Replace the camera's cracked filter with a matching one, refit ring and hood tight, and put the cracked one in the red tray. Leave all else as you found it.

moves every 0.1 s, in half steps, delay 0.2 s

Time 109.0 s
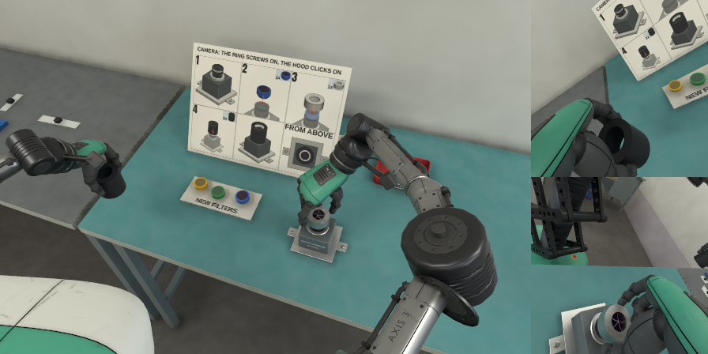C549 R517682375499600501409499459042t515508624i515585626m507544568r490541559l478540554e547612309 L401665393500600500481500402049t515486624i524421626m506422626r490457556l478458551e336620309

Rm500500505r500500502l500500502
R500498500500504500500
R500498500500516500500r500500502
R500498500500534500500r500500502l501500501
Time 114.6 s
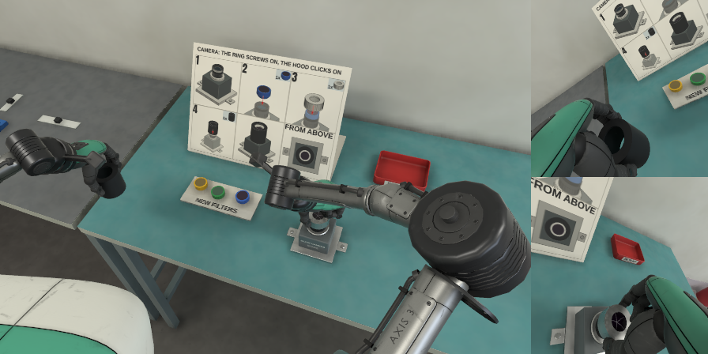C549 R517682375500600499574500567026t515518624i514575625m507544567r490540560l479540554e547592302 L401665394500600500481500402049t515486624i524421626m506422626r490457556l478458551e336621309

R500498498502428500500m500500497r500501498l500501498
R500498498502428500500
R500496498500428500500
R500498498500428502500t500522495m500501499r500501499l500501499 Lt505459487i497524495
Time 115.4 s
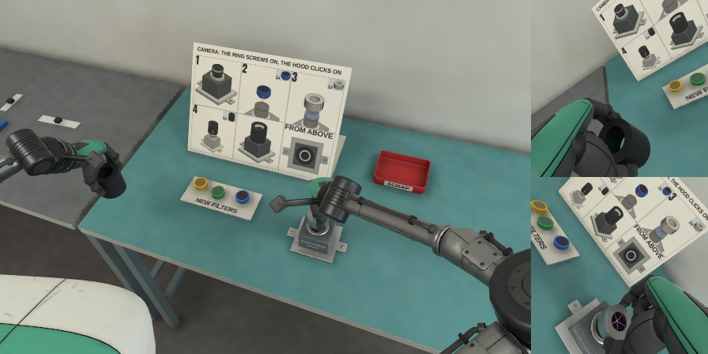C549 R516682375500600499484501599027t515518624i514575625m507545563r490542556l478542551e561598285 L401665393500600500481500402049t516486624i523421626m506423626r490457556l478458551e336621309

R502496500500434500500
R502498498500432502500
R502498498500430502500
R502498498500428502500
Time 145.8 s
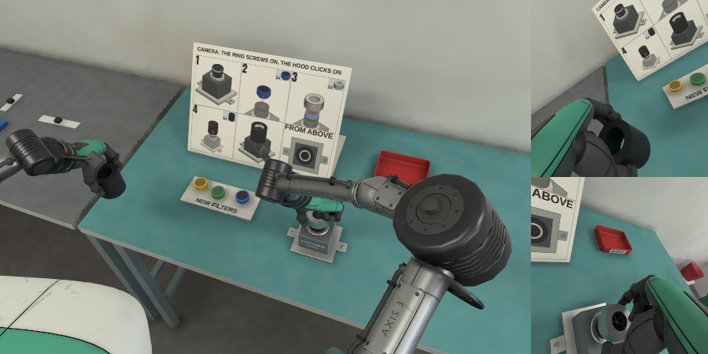C549 R517682375500600500591500540033t515513625i515579626m507544574r490540566l479539559e542593307 L401665393500600500481500402049t515487624i524422625m506423626r490457556l478458551e336620309

Rt500504500i500494500
Rt500504500i500499500
R500500498500496502500t501505499i501494499
R500500498500484500500t501513498i502486497m500500497r500500498l500500498
R500498500500468500500t502520496i503477495r500500497
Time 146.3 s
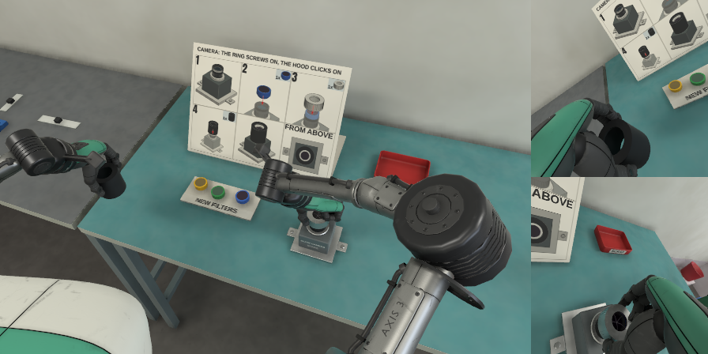C549 R517682375500600500591500541029t515516625i515576626m507544574r490540566l479539559e542593307 L401665393500600500481500402049t515487624i524422625m506423626r490457556l478458551e336620309

R500498500500450500500t501520496i503477495m500500497l501500497
R498496500500438500500t501522495i503476494m500500497r500500497
R498496498500432500500m500500497r500500497l501501498
R498496498500432500500m500500497l500500498
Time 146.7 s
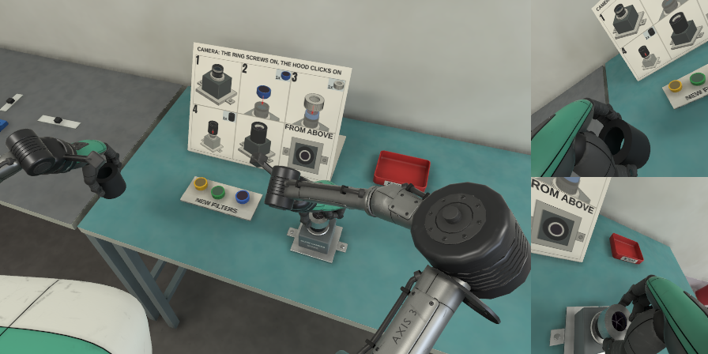C549 R517683375500600500574500567027t515517624i515575625m507544570r490540563l479539556e548593302 L401665393500600500481500402049t515487624i524422625m506423626r490457556l478458551e336620309

R500496498500432502500m500500497r500500497l500500498e549518449
R500496498500430502500
R500496498500430502500m500500497r500501497l500501498
R500496498502430500500
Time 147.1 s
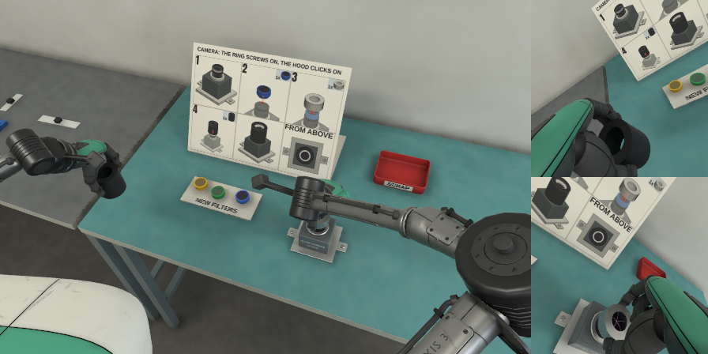C549 R517682375500600499535501594026t515518624i515575625m507544567r490540559l479539554e557595292 L401665394500600500481500402049t515487624i524422625m506423626r490457556l478458551e336619309

R498496498500432500500m500500497r500501498l500501498
R498496496500432500500
R500496496498432502500e512510481
R500496498500434502500m500501499r500501499l500501499
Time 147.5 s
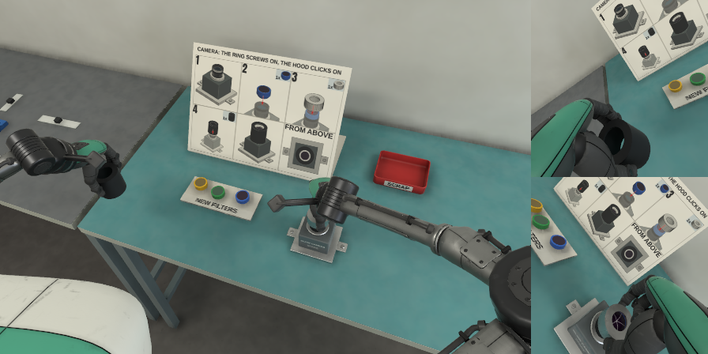C549 R517682375501600500488501599026t514518624i515575625m507544563r490541557l479541552e561597286 L401665394500600500481500402049t515487624i524422625m506423626r490457556l478458551e336619309

R500496498500436502500
R500494498500436502500
R500496498500434500500
R500496496500432500500
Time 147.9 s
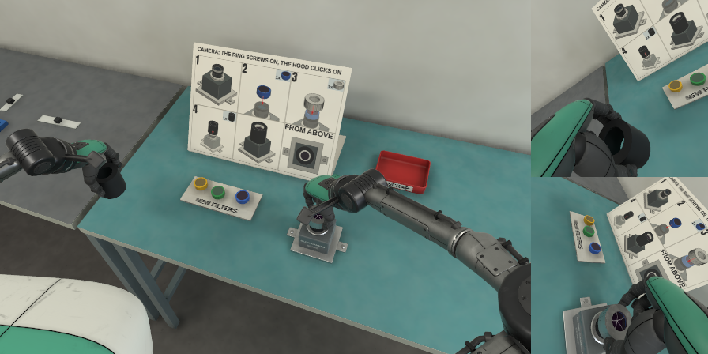C549 R517682375500600500446500584027t514518624i515575625m507545562r490542556l478542551e563603284 L401665394500600500481500402049t515487624i524422625m506423626r490457556l478458551e336620309

R500494498500430500500e491520527
R502492498500430500500
R500492498500430500500
R500494498500430500500
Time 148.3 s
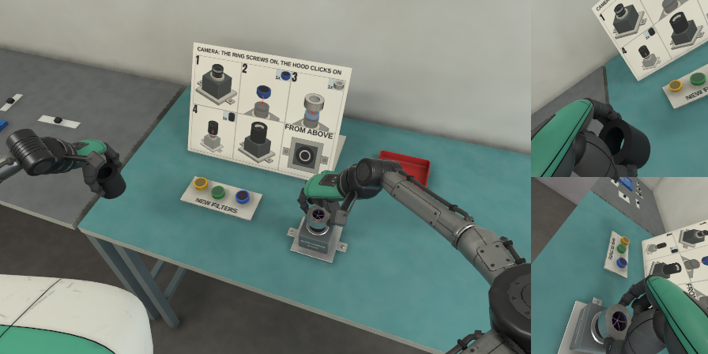C549 R517682375500600500414500551027t515518624i515575625m507545562r490542556l478542551e562608289 L401665394500600500481500402049t515487624i524422625m506423626r490457556l478458551e336620309

R500494498500430500500
R500494498500432500500e458496559
R500494500500442500500
R500492500500456500500
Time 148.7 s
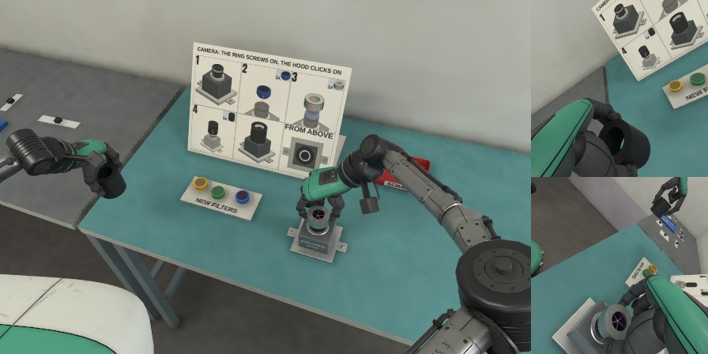C549 R517682375500600500401500511027t515518624i515575625m507545562r490542556l478542551e558610296 L401665394500600500481500402049t515487624i524422625m506423626r490457556l478458551e336620309

R500494498500476498500
hold
hold
R500494498500500500500
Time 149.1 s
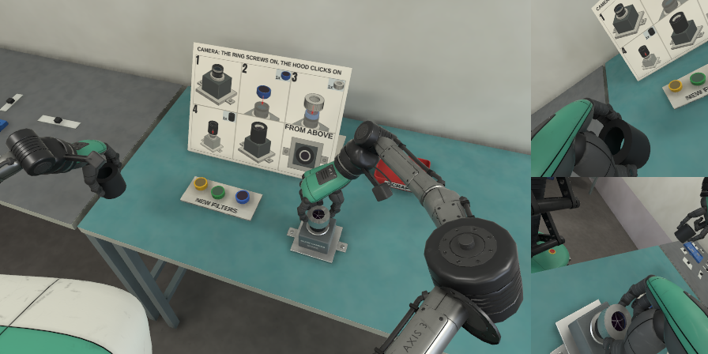C549 R517682375500600500401500485027t515518624i515575625m507545562r490542556l478542551e552610304 L401665394500600500481500402049t515487624i524422625m506423626r490457556l478458551e336620309

hold
hold
R500498498
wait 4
R500498498
hold
hold
Rt502516497i502482496r500501500
Rt500505499i500494499
Rt500499500i500501500r500499500
Rt500499500i500501500r500499500
Rt500499500i500502500
Rt500498500i500502500
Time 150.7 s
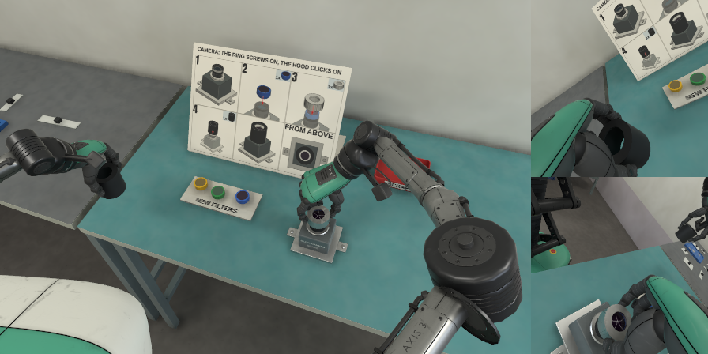C549 R517682375500600500401500485030t515516624i515577625m507545562r490542556l478542551e552610304 L401665393500600500481500402049t515487624i524422625m506423626r490457556l478458551e336620309

Rt500495500i500505500m500499502r500500501l500499501
Rt500491500i500509500m500499506r500498503
R500500500t500493500m500499508r500499506l501498505
Rm500499507
Rm500500506r500500503l500499503
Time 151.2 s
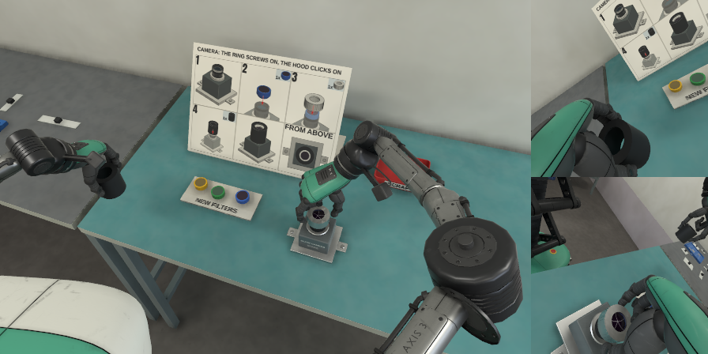C549 R517682375500600500401500485041t515508624i515585626m507544568r491540559l478540553e552610304 L401665393500600500481500402049t515487624i524422625m506423626r490457556l478458551e336620309

Rr500500502l500500504
R500498500500502500500r500500502
R500496500500516500500
R502494500500534500500r500500502
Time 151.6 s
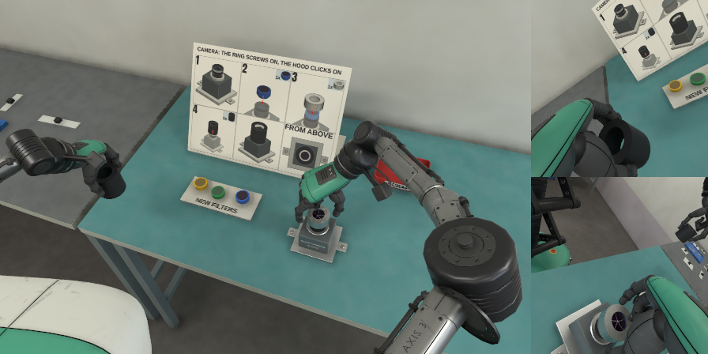C549 R516682375500600500401500485043t515507624i515586625m507544574r491540563l479539558e552610304 L401665393500600500481500402049t515487624i524422625m506423626r490457556l478458551e336620309

R502496498500556500500l500500501
R500498498500572500500r500500502
R500500498500580500500
R500500500502582500500
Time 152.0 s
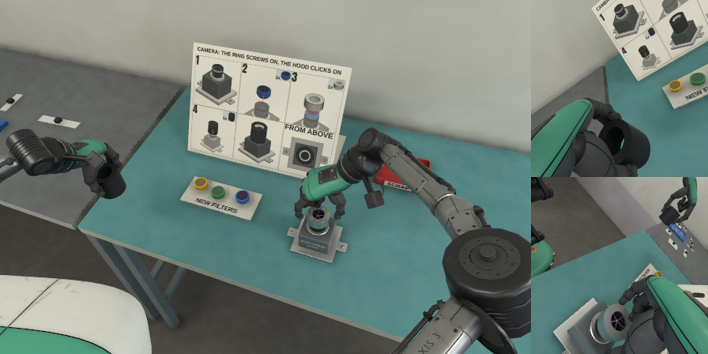C549 R517682375501600499402501520043t515507624i515586625m507544574r491540565l479539559e558608296 L401665393500600500481500402049t515487624i524422625m506423626r490457556l478458551e336620309

R500500500502582500500
R498498500502582502500
R498498500500580500500e488432483
R496500500500574500500e455398509
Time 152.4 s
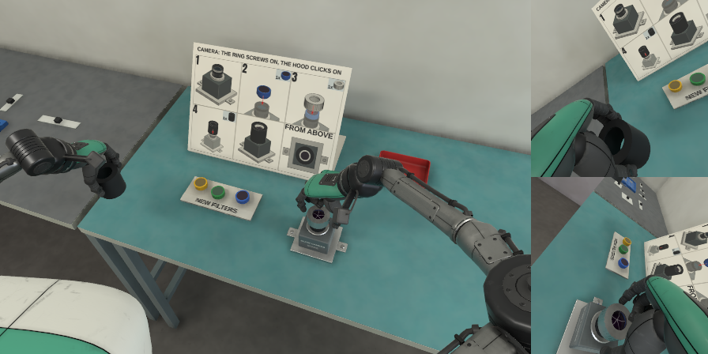C549 R517682375500600500428501569043t515507624i515586625m507544574r491540566l479539560e562603287 L401665393500600500481500402049t515487624i524422625m506423626r490457556l478458551e336620309

R498498500500558500500
R502498500500538500500
R502498500500526500500
R502500500500520500500e446448524
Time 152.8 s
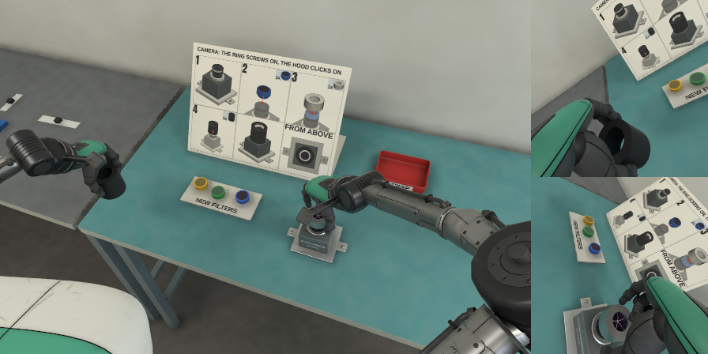C549 R516682375500600500461500592043t515507624i515586625m507544574r491540566l479539560e553585289 L401665393500600500481500402049t515487624i524422625m506423626r490457556l478458551e336620309

R500500500500518500500e436448527 Lt505458487m500520493
R500498500500518500500e442458522
R500502498498520498500e461474514
R498502498498520500500e502502500
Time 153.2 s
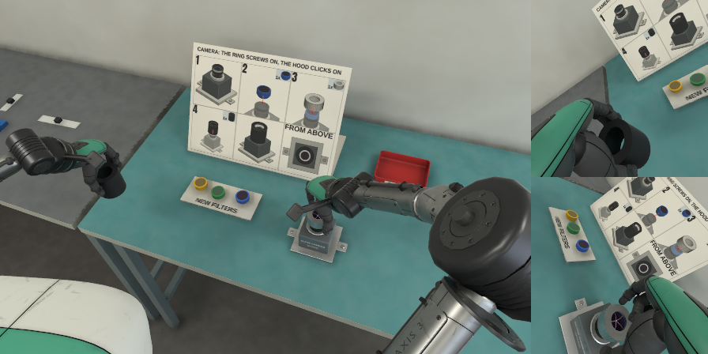C549 R517682375500600500474500597043t515507624i515586625m507544574r491540566l479539560e541575294 L401665393500600500481500402049t516487624i524422625m506424625r490457556l478458551e336619309

R500500500500524500500
R500500500500544500500e574560476
R500496500502566500500e569570485
R502496502502580500500e535554506
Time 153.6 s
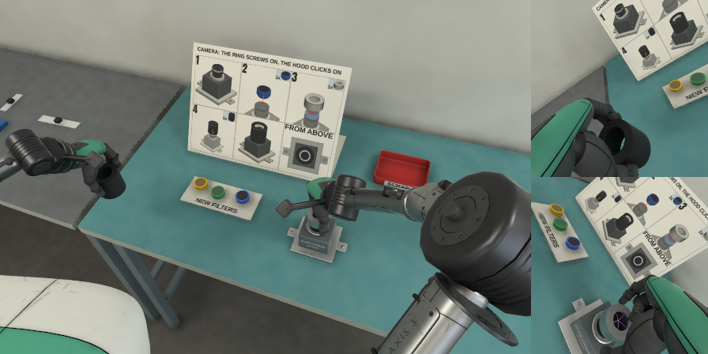C549 R516683375500600499493501600043t515507624i515586625m507544574r491540566l479539560e547580292 L401665393500600500481500402049t516487624i524422625m506424625r490457556l478458551e336620309

R500498502502584500500e501534530
R498502502500584498500e480524544
R498500500500584498500e475526549
R498502498498582500500
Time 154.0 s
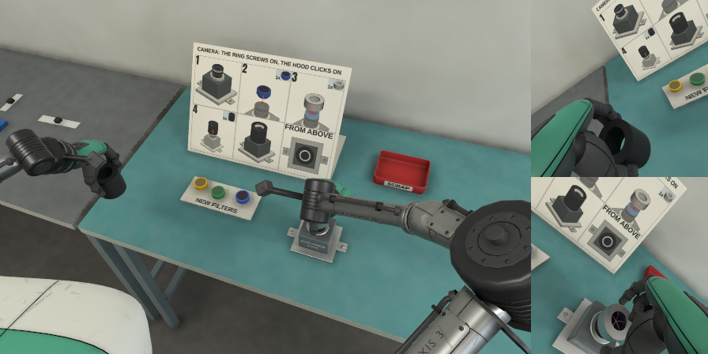C549 R517682375500600501547500588043t515507624i515586625m507544574r491540566l479539560e550588296 L401665393500600500481500402049t516487624i524422625m506424625r490457556l478458551e336619309

R498500496498580500500e469526547
R498502496498566500500
R500504496498550500500
R498500500500528500500
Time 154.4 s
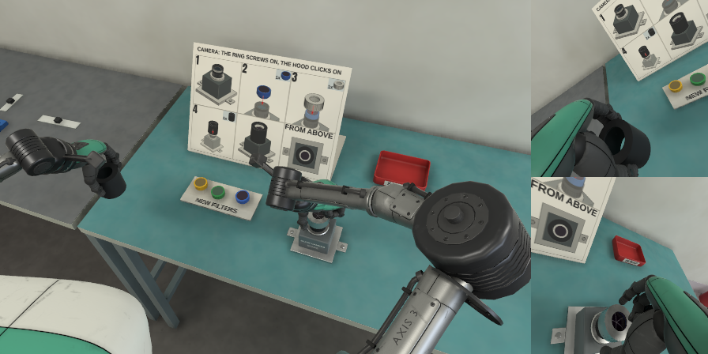C549 R517683375500600500586500551043t515507624i515586625m507544574r491540566l479539560e545593305 L401665393500600500481500402049t516487624i524422625m506424625r490457556l478458551e336620309

hold
Lt503457487i498522495
hold
hold
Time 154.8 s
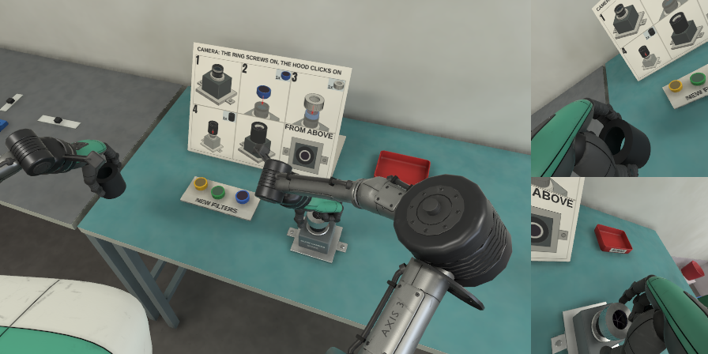C549 R516683375500600500592500540043t515507624i515586625m507544574r491540566l479539560e542593307 L401665393500600500481500402049t516487624i524422625m506424625r490457556l478458551e336620309

R500498500t500505500i500495500
hold
Rt500505500i500495500
Rt500504500i500495500
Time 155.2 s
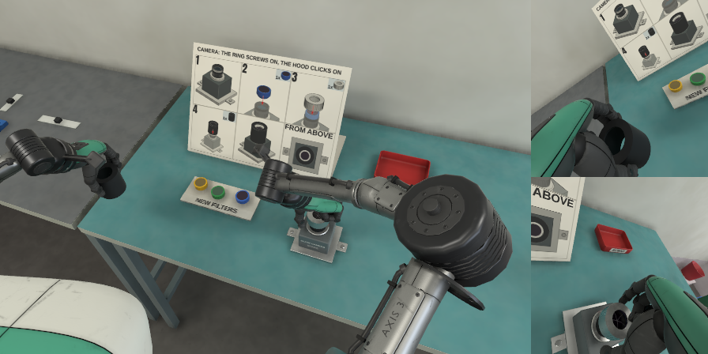C549 R516682375500600500591500540038t515510624i515583625m507544574r491540566l479539560e542593307 L401665393500600500481500402049t516487624i524422625m506424625r490457556l478458551e336620309

Ri500495500
Rt500503500i500495500
Rt500504500i500499500
Rt500504500i500501500
Rt500504500i500501500
Rt500504500
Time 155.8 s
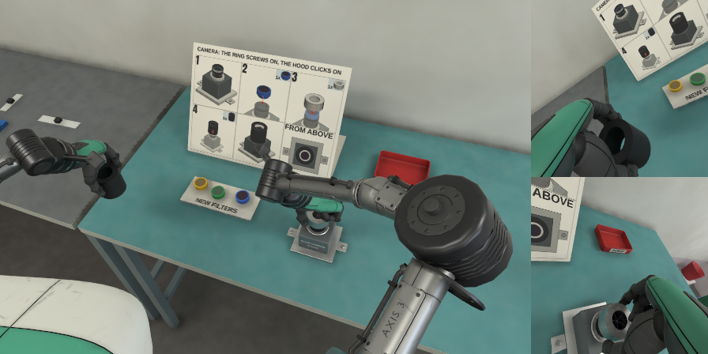C549 R517682375500600500591500540030t515516624i515578626m507544574r491540566l479539560e542593307 L401665393500600500481500402049t516487624i524422625m506424625r490457556l478458551e336620309

Rt500504500
Rt500502500i500496500
Rt501510498i501488498m500500498r499500498l500500498
Rt501518496i502480496m500500497r500500497l501500497 Lt502458487
R500500500500492500500t502521495i503479495m500500497
R500500500500480500500t502522495i503478496m500500497r500500497l501501497
R500500500500462500500m500500497r500500497
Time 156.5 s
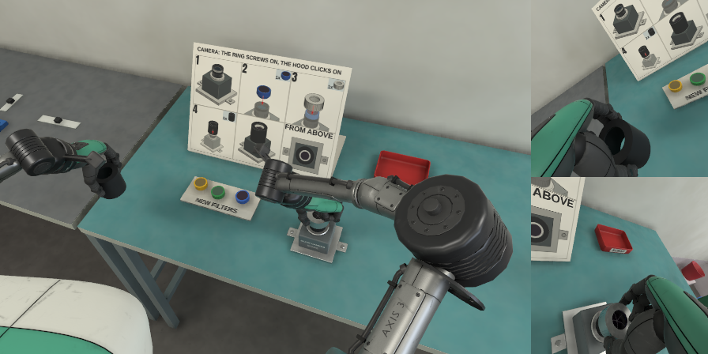C549 R516683375500600500591500542025t515520624i515577625m507544571r490540564l479539557e542593307 L401665393500600500481500402049t514487624i524422625m506423625r490457556l478458551e336620309

R502498500500446500500m500500497l500500498
R502498502500436500500m500500497r500500497l500500498
R502498502500432500500
R500498500502430500500m500500497r500501497l500501498
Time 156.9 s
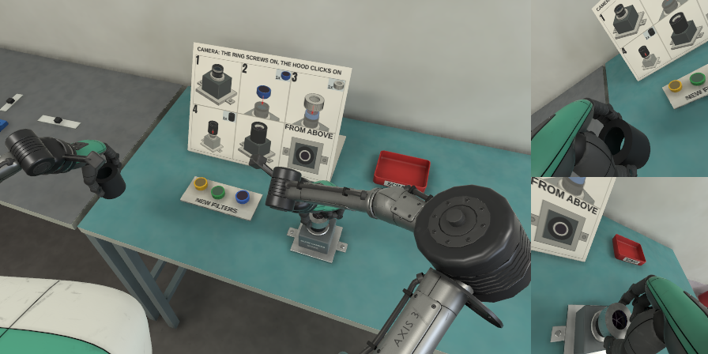C549 R517682375500600499572501569025t515519624i516576625m507544567r490540560l479540554e549593301 L401665393500600500481500402049t514487624i524422625m506423625r490457556l478458551e336620309

R500498500502430500500
R500498500500432500500
R498498500500432502500m500501498r499501498l500501498
R498498500500432502500e532520461
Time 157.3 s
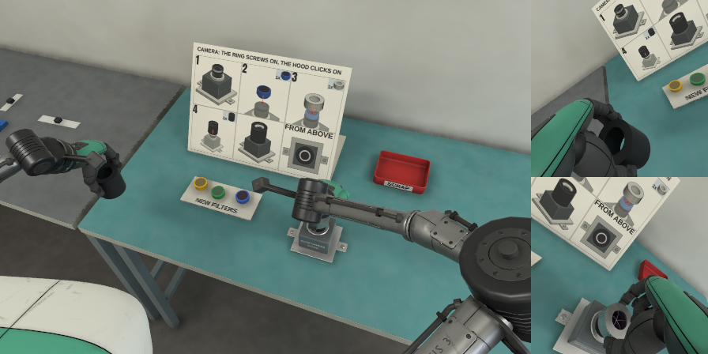C549 R517682375501600500532500595025t515519624i516576626m507544565r491541558l479541552e557595292 L401665393500600500481500402049t514487624i524422625m506423625r490457556l478458551e336620309

R498496500500430502500
R498496500500430500500t503522495r500502499
R498496500500432500500 Lt505458487
R498496500502434500500
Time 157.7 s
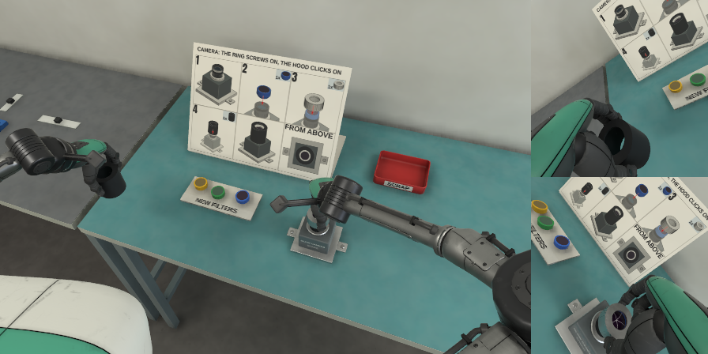C549 R517682375500600499490501600026t514520624i516576626m507545563r490542556l478542551e561598286 L402665393500600500481500402049t514487624i524422625m506423625r490457556l478458551e336619309

R498496498502436500500
R498496498500436500500
R496496498500432500500
R496496498500430502500
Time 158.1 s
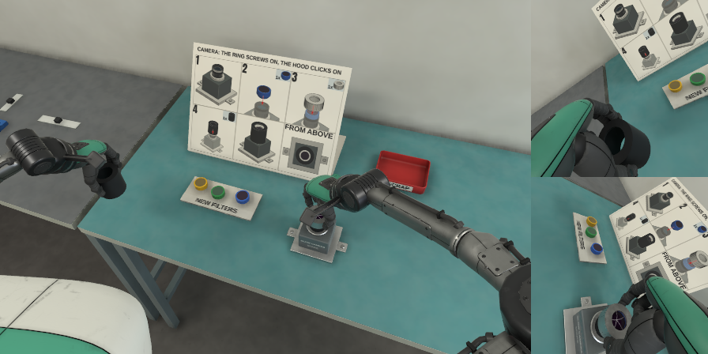C549 R517682375501600500444500583026t515519624i516576626m507545563r490543556l478542551e563603285 L401665393500600500481500402049t515487624i524422625m506424625r490457556l478458551e336619309

R496494498500430502500
R496494498500430500500e480510540
R496494498500430500500
R496494498500430500500e467498552
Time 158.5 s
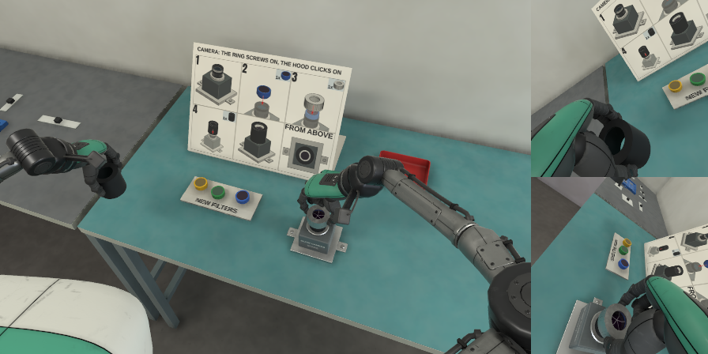C549 R517682375500600500412500548026t515519624i516576626m507545563r490543556l478542551e562608290 L402665394500600500481500402049t515487624i524422625m506424625r490457556l478458551e336619309

R498494498500430500500
R498494498500434500500
R496494498500446500500
R496496498500462498500
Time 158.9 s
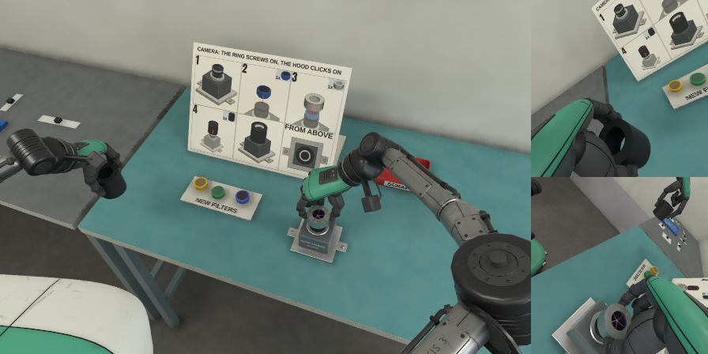C549 R517682375500600500400500502026t516519624i516575626m507545563r490543556l478542551e555609300 L401665394500600500481500402049t515487624i524422625m506424625r490457556l478458551e336619309

R498496498498478498500t502523495i501481496
hold
hold
hold
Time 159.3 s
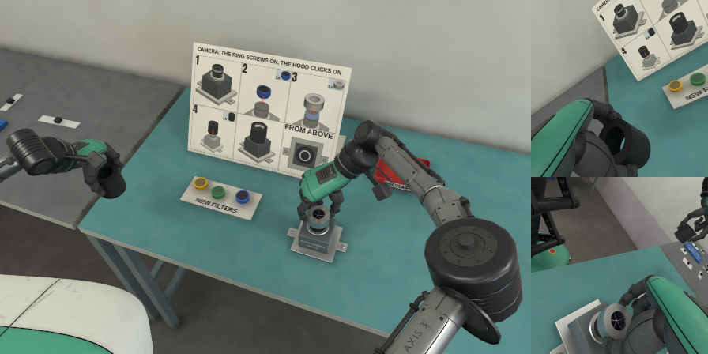C549 R517682375500600500401500484026t516519625i515575626m507545563r490543556l478542551e552610304 L401665394500600500481500402049t515487624i524422625m506424625r490457556l478458551e336619309

hold
R500498498500500500500
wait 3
Rt501518496i502486497
Rt500506499i501495499
Rt500499500i500501500
Rt500499500i500501500
Rt500499500i500502500
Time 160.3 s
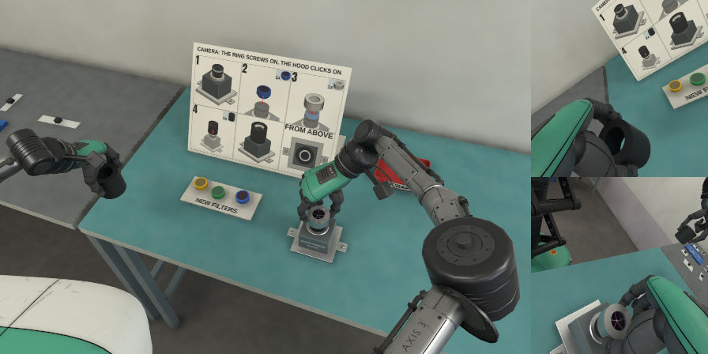C549 R516682375499600500401499484028t516517625i515576625m507545563r490543556l478542551e552610304 L401665393500600500481500402049t515487624i524422625m506424625r490457556l478458551e336619309

Rt500499500i500503500
R500500500t500495500i500505500m500500502r500499501l500499501
Rt499490500i500509500m500499506r500499502
Rt499492500r500498506l501498505
Rm500500506r500499504l500499504
